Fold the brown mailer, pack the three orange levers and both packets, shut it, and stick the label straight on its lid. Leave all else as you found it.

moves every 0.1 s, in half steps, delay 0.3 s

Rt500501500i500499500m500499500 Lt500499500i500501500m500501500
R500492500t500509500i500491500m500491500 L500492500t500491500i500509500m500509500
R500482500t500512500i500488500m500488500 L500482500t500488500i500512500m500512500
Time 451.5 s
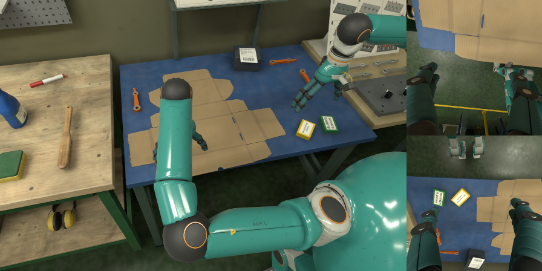C551 R590639395500600500405500469126t500425646i512574647m488574647e660599415 L487661361500600500595500531126t500575645i512426647m488426647e494626290

R501482498t500511500i500489500m500489500 L500482500t500489500i500511500m500511500
R500490500t500508499i500490499m500490499 Lt500491500i500511500m500511500
Rt500507500i500489500m500489500 L500498500t500493500i500511500m500511500
R500500500t500506500i500489500m500489500 Lt500494500i500511500m500511500
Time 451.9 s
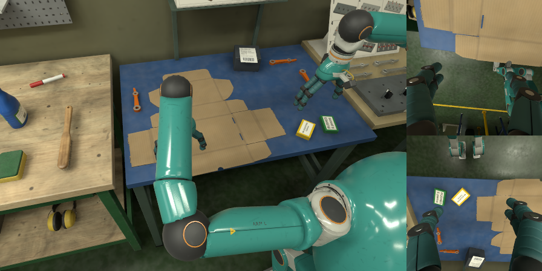C551 R590636395500600500405500469109t500436646i512562647m488562647e660598415 L487658361500600500595500531110t500564646i512437647m488437647e494626290

Rt500506500i500488500m500488500 Lt500494500i500511500m500511500
Rt500507500i500496500m500496500 Lt500494500i500504500m500504500
Rt500507500i500496500m500496500 Lt500493500i500504500m500504500
R500490500t500508500i500497500m500497500e489514511 L500490500t500492500i500504500m500504500e495506504
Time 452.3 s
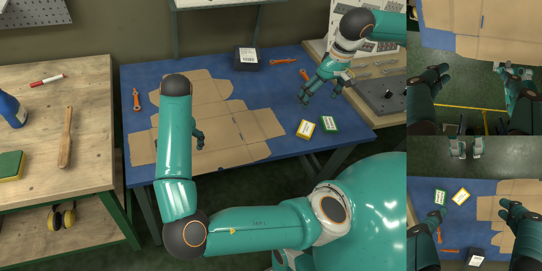C551 R590636395500600500405500469092t500443646i512552647m488552647e660598415 L487658361500600500595500531092t500557646i512448647m488448647e494626291

R501472498t500499500i500497500m500497500e477520520 L501474498t500501500i500502500m500502500e492502507
R498456499502500501500t500508500i500489499m500489499e472510516 L500456500503500500500t500492500i500510500m500510500e494486508
R498446499t500503500i500499500m500499500e472498506 L500448500t500498500i500502500m500502500e495474509
R501448498e476490502 L500448500t500496500e497468510
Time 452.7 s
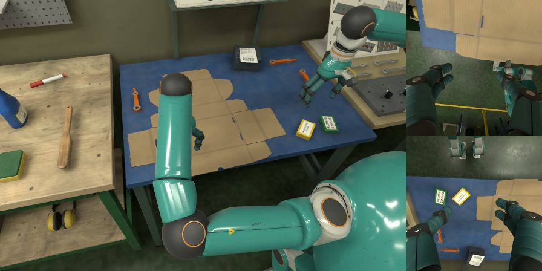C551 R591633395500600500405500469078t500451646i512546647m488546647e657600417 L487655360500600500595500531078t500549646i512454647m488454647e493626292

R501454498e484482498 L502454501t500496499i500502499m500502499e498464506
R500458500i500502500m500502500e494470495 L502460501t500499500i500498500m500498500e500460503
R499466502e500466493 L502466501e501458498
R499482504t500501500e505472496 L500482503498500499500t500501500e501462496
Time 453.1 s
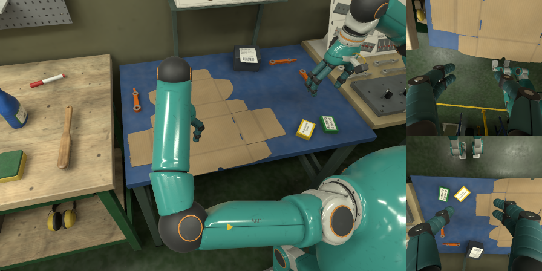C551 R591622394499600500405500469073t500454646i512544647m488544647e653598417 L487643360500600501595500531071t500546646i512457647m488457647e492620293

R499498504498500499500 Le499482502
L499504502
hold
L500496500500502500500
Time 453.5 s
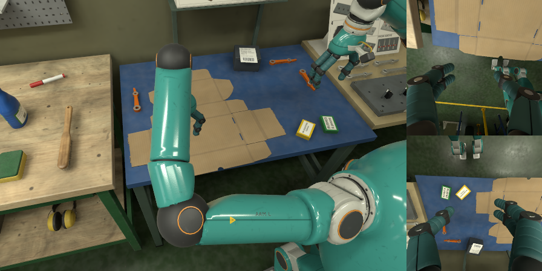C551 R590617395500600500405500469073t500454646i512544647m488544647e653593416 L487639361500600500595500532072t500545646i512456647m488456647e492613293

hold
L500498500500500500500
B499502500
B498506499
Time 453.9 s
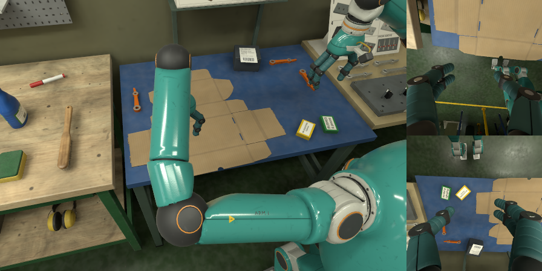C551 R590617395500600500405500469072t500455646i512544647m488544647e653593417 L487639361500600500595500531072t500545646i512456647m488456647e492613293

B497510499
B497513499
B496515498
B495518497
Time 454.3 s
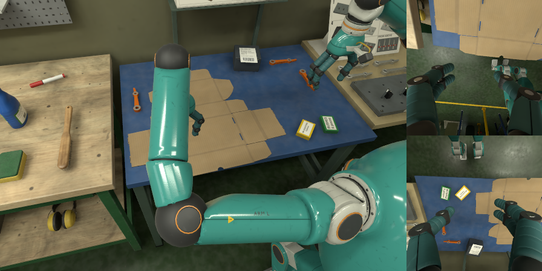C551 R589617394500600500405500469072t500455646i512544647m488544647e652593415 L485639360500600500595500531072t500545646i512456647m488456647e490613292

B494521497
B493525497
B492527497
B491529497
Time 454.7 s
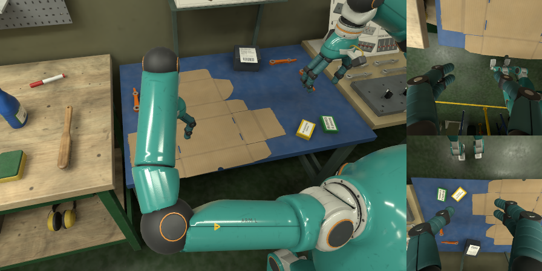C551 R583617390500600500405500470072t500455646i512544647m488544647e646593411 L479639357500600500595500530072t500545646i512456647m488456647e484613289

R500500500 B491532496
B491534496
B490535496
B489537496
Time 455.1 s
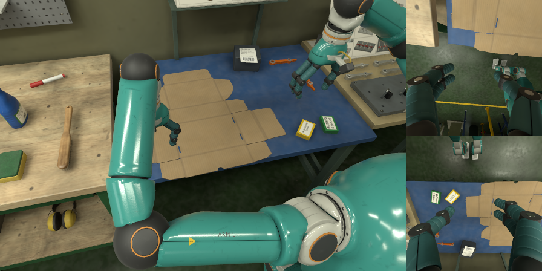C551 R573617383500600500404500471072t500455646i512544647m488544647e636593403 L468639351500600500596500529072t500545646i512456647m488456647e473613283

B489538495
B489538495
B489539495
B489540495
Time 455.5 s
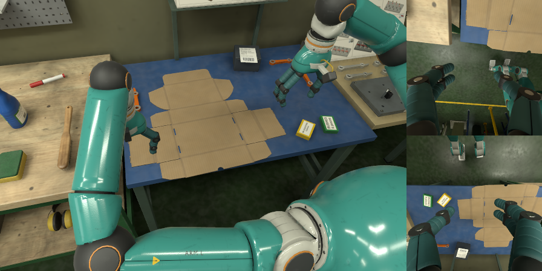C551 R560617374500600500404500472072t500455646i512544647m488544647e624593394 L455639343500600500596500528072t500545646i512456647m488456647e459613276

B489540495
B489540496
B489539496
B489538495
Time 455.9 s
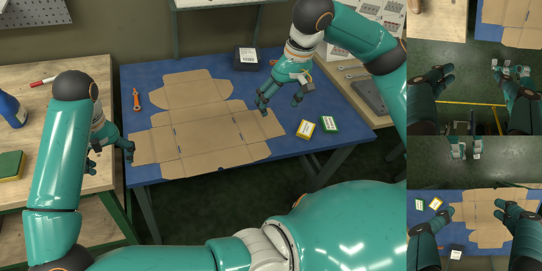C551 R548617367500600500404500473072t500455646i512544647m488544647e614593387 L443639337500600500596500527072t500545646i512456647m488456647e447613270

B489537495
B489536496
B490534496
B491532496
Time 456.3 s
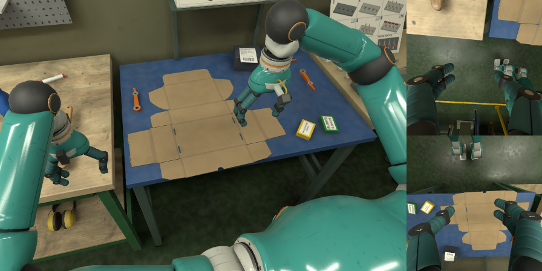C551 R533617357500600500403500475072t500455646i512544647m488544647e597593375 L427639329500600500597500525072t500545646i512456647m488456647e429613261

B492530496
B492528497
B493525497
B494523497
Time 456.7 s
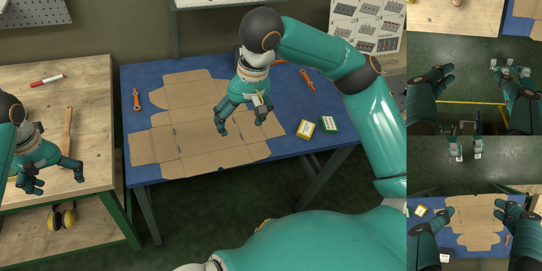C551 R521617350500600500403500476072t500455646i512544647m488544647e586593367 L415639323501600500597500524072t500545646i512456647m488456647e416613256

B494520498
B495517498
B496513498
B497510499
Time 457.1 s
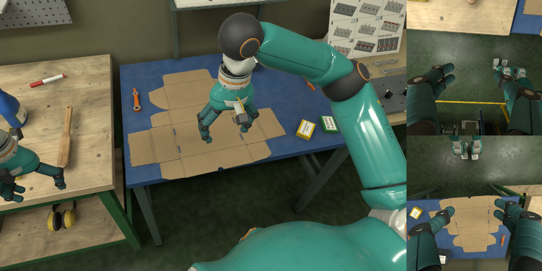C551 R514617346500600500403500477072t500455646i512544647m488544647e579593363 L407639320501600500597500523072t500545646i512456647m488456647e409613252

B498507499
B499504500
hold
hold
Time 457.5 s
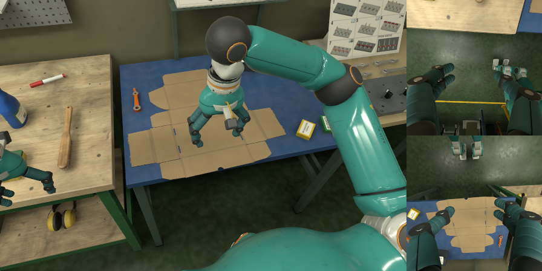C551 R509617343500600500403500477072t500455646i512544647m488544647e574593359 L403639317501600500597499523072t500545646i512456647m488456647e403613250

hold
R521522539502500504500e547492508
R540542576505498506500e593482511
R551550595505498509500e606480506
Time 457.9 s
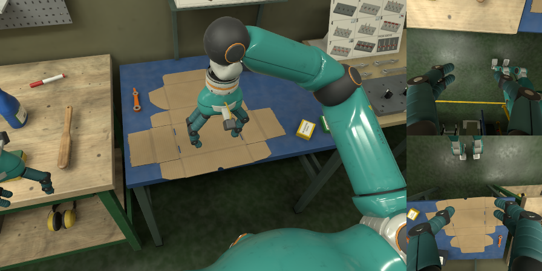C551 R509617343500600500403500477072t500455646i512544647m488544647e573593359 L402639317500600500597500523072t500545646i512456647m488456647e402613249

R552548593505498509500e591504509
R551550592505498509500e579528515
R549552593505498509500e572538515
R549552593505498509500
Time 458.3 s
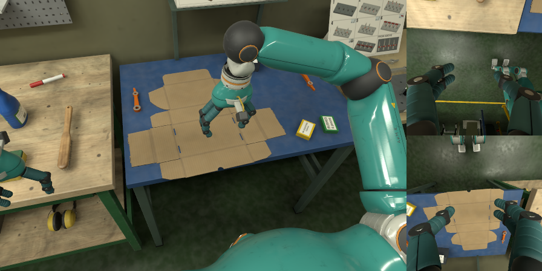C551 R518627361494600504403495476072t500455646i512544647m488544647e593591361 L402639317500600500597500523072t500545646i512456647m488456647e402613249

R549552593505498509500
R548548592508498509500
R548550592508498509500
R548550592507498508500
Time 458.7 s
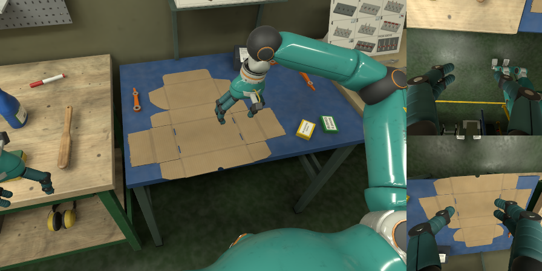C551 R527637378488599506404490474072t500455646i512544647m488544647e604598364 L402639317501600500597499523072t500545646i512456647m488456647e402613249

R551550592505498509500
R551550592507498510500
R549550593508500509500
R548550592507500508500
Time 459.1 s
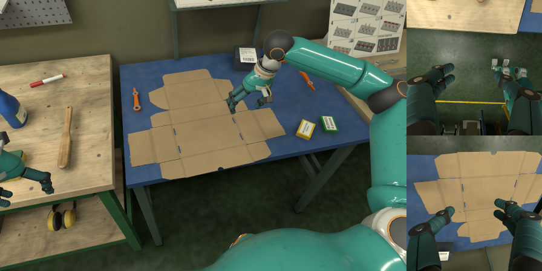C551 R537648398481598511405485472072t500455646i512544647m488544647e615607365 L402639317501600500597500523072t500545646i512456647m488456647e402613249

R548550592505498509500
R549550593507498510500
R545548585507498508500
R528530552505500504500
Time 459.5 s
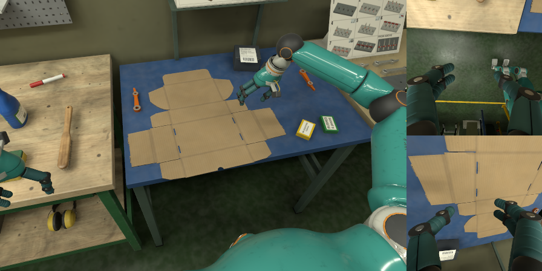C551 R548659419475596515407480470072t500455646i512544647m488544647e620615365 L402639317501600500597500523072t500545646i512456647m488456647e402613249

R508510519
hold
hold
hold
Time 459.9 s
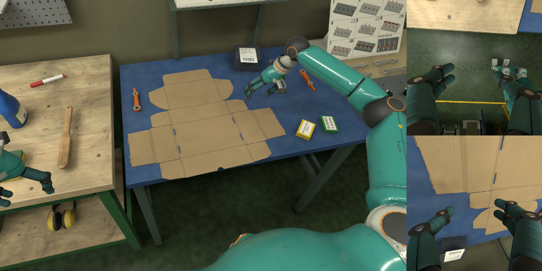C551 R555667433470594517408476469072t500455646i512544647m488544647e620622366 L402639317500600500597500523072t500545646i512456647m488456647e402613249

hold
hold
L497502500500502500500
L496504502501506498500
L493508502504508498500
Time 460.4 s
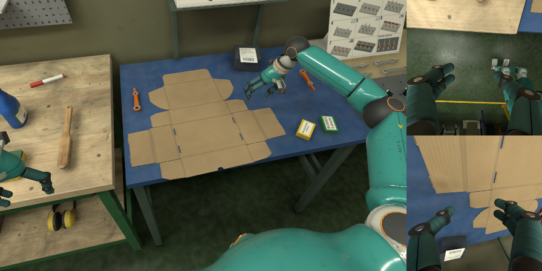C551 R555667433470594518408477469072t500455646i512544647m488544647e620622366 L402639317501600500597500523072t500545646i512456647m488456647e402613249

L489512504505512496500
L485514506506516495500e495520496
L484518508508520493500e493528502
L484522511509524495500e493530502
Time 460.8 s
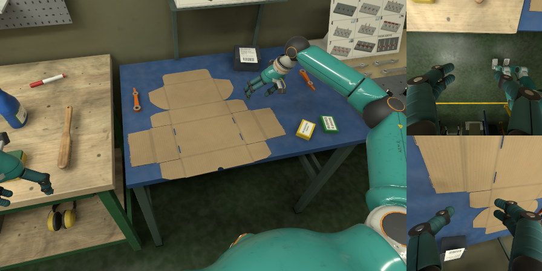C551 R555666433470594518408477469072t500455646i512544647m488544647e620622366 L401640318502600501598498518072t500545646i512456647m488456647e402614249

L483528515511528496500e494530501
L484532521512532494500e494536505
L486536525513536493500e494538508
L488540531515540494500e493542515
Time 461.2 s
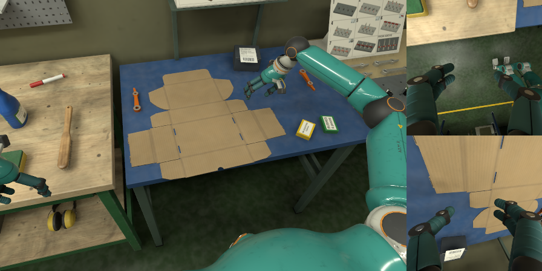C551 R555666433470594518408477469072t500455646i512544647m488544647e620622366 L398644320506600507600493502072t500545646i512456647m488456647e401619249

L492546537516544495500e494546518
Re500500500 L497546546520550497500e496546525
L503548552520552497500e497544533
L512548560521556499500e499546544
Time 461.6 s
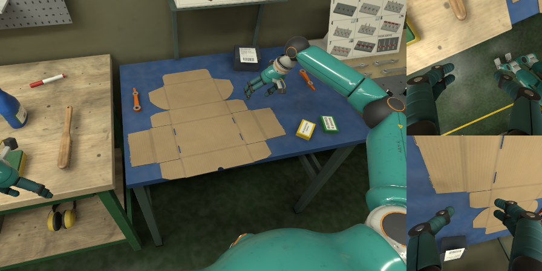C551 R555666433470594518408477469072t500455646i512544647m488544647e620622366 L395652325514598514596490474072t500545646i512456647m488456647e400627251

L522548567522560501500e502546547
L531546577525562504500
L539544583524564505500
L547538587524566508500e512530567
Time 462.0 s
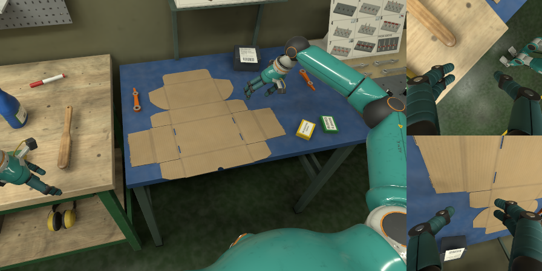C551 R555666433470594518408477469072t500455646i512544647m488544647e620622366 L396663337523595520578495437072t500545646i512456647m488456647e399636258

L556532591525570509500e515524572
L562532590526570512500i500501500e517516573
L569530588523570515500e521512574
L574528587521568519500e524504577
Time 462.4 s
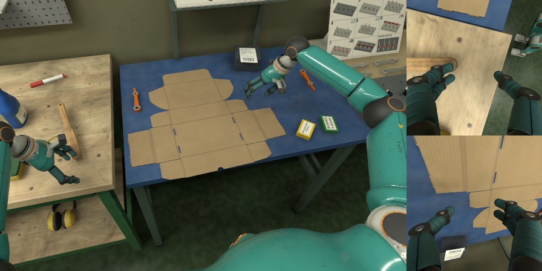C551 R555666433470594518408477469072t500455646i512544647m488544647e620622366 L407671358530592525533515407073t500545646i512454646m488456647e402645275

L578522585520568520500i500507502e529498580
L577516580519568522500i500509502e532492580
L580512579521566521500i500507501e532490573
L577508574523562523500i500503500e532488563
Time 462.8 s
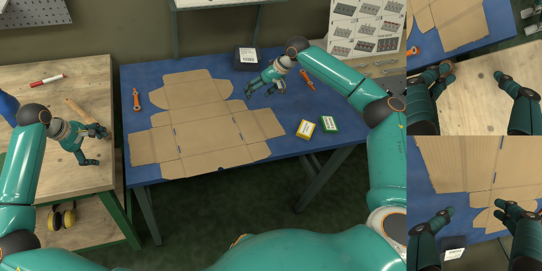C551 R555666433470594518408477469072t500455646i512544647m488544647e620622366 L421673376531592526481533407074t500546645i512452646m488457647e406645291

L573502566523558523500i500499500e531484554
L565490557521554521500e531478549
L556480545520550520500e527470544
L550478541517544521500i500499499e526472535
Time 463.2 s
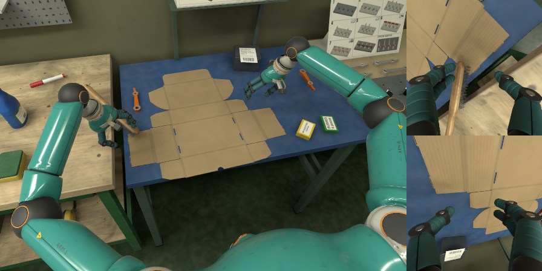C551 R555667433470594518408477469072t500455646i512544647m488544647e620622366 L435674390527593525440536429072t500546645i512458647m488456647e412642304

L544480534515538519500e524474531
L538482529512532517500e522476527
L530484523509526515500e519480522
L522488517507522513500e515484517
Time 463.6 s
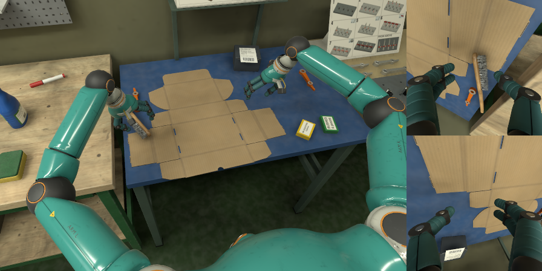C551 R555666433470594518408477469072t500455646i512544647m488544647e620622366 L447670400522594528414532459072t500545646i512456647m488456647e418636313

L516492512505516509500e510488510
L510494507504508505500
L503500502
hold
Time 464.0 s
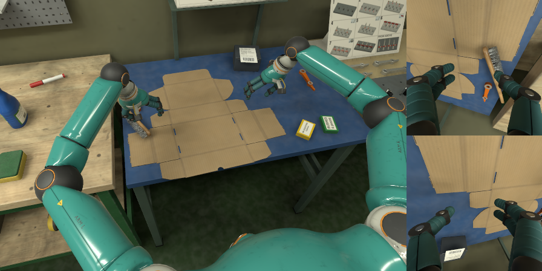C551 R555666433470594518408477469072t500455646i512544647m488544647e620622366 L453666405517594530405524479072t500545646i512456646m488456647e423632318

hold
L496488499494476501500t500497500i500504500m500503500
L493474500488452503500t500495500i500505500m500505500
L493468500486442505500i500505500
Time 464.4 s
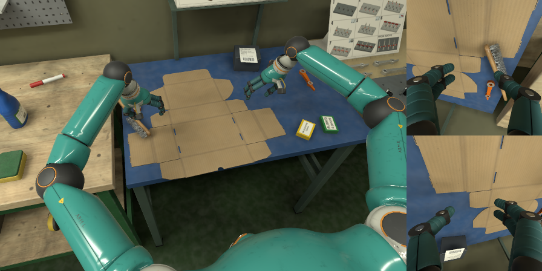C551 R555666433470594518408477469072t500455646i512544647m488544647e620622366 L454666406516594531405523481072t500545646i512456646m488456647e423631319

L494470498485440506500t500495500i500504500m500505500
L491470498485442506500t500493499i500506500m500505499
L493468500485442503500t500498500i500501500m500502500
L490468500485442503500
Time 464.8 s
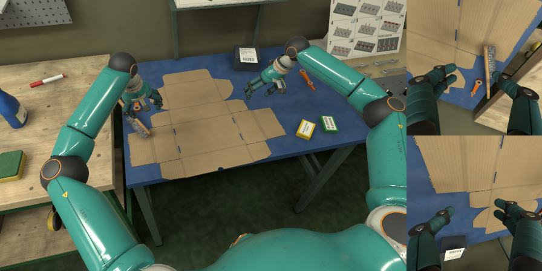C551 R555666433470594518408477469072t500455646i512544647m488544647e620622366 L452660405503597525419517444063t500541646i512461646m488460647e428626323

L490470500485442506500
L493470500485440506500
L493472500486446505500
L496482499492466504500
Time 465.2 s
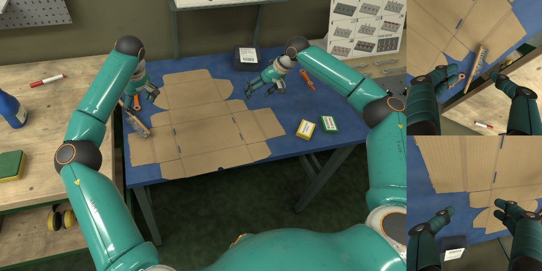C551 R555666433470594518408477469072t500455646i512544647m488544647e620622366 L450655405493599515446508417058t500538645i512463646m488462647e434621328

hold
hold
hold
hold
